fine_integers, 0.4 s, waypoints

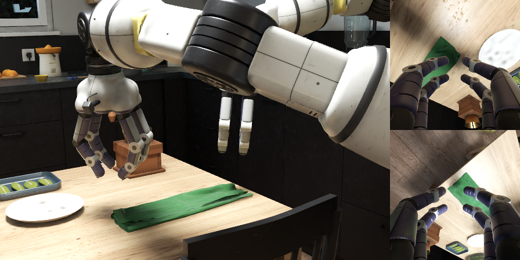R 759 -49 894, 9 5 -99, -44 90 0, 49, tips 29 -37 234, 29 37 235, -29 37 235, -29 -37 234. L 916 282 893, 4 -12 -99, 97 26 0, 36, tips 29 31 234, 29 -30 235, -29 -31 234, -29 31 234. Camera 131 1174 1232, 51 -83 -21, -85 -52 -2
75918,-4873,89414,-6912,29651,399,4872,2925,-3735,23447,2948,3698,23475,-2948,3677,23458,-2948,-3666,23448,91638,28209,89318,18479,24138,-1068,3599,2945,3146,23417,2948,-3014,23452,-2948,-3075,23443,-2948,3081,23419

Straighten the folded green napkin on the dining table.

77255,-2669,85993,-10876,28389,514,5034,2925,-3809,23442,2948,3799,23471,-2948,3786,23454,-2948,-3765,23443,90099,26239,85781,20965,22188,-1225,3548,2945,3062,23515,2948,-3063,23423,-2948,-3120,23414,-2948,3115,23406
